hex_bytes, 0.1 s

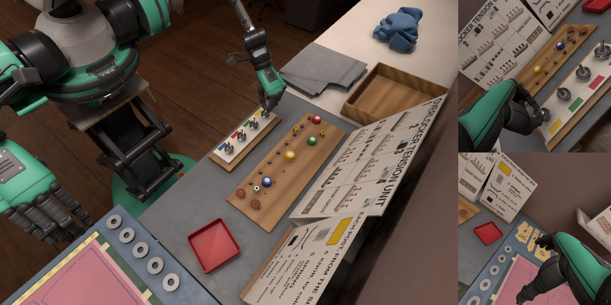R -289 403 188, 0 100 0, 76 0 -65, 96, tips 15 -12 123, 21 106 124, 4 106 125, -13 107 122, -28 104 102. L 114 641 647, 0 100 0, -56 0 83, 4, tips 16 -33 124, 16 -58 125, 7 -45 63, -10 -43 56, -22 -42 51. Base. Camera 1525, -2 81 58, 100 3 0

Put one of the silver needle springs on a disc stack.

800800800800800800000800800800800800800800800800800800800800800800800801823800800800FFF800800800800800800800800800800800800800800800800800800
